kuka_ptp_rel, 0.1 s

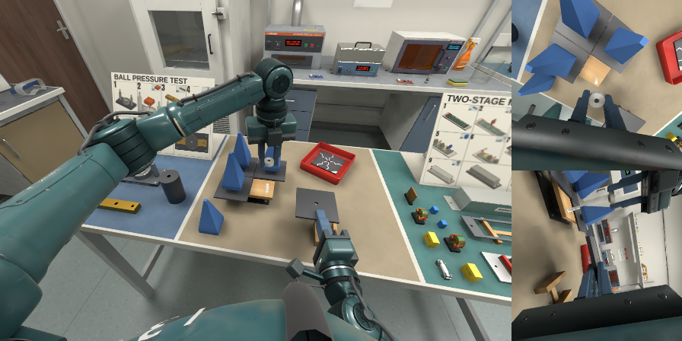R joints -1 30 -52 127 -58 -51 -16, 421 -81 108, 98 18 -6, 6 -1 100, 6. L joints 80 15 -69 76 75 -105 77, 528 59 173, 1 0 -100, 34 -94 0, 26. Torso joints 401. Base. Camera 112 15 516, 73 14 -67, 18 -98 0

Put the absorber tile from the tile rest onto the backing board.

R: PTP_REL {A1 1.13, A2 -2.11, A3 -0.53, A4 -1.46, A5 0.27, A6 -0.22, A7 -1.08}
R: GRIP(0.0)
L: GRIP(21.5)
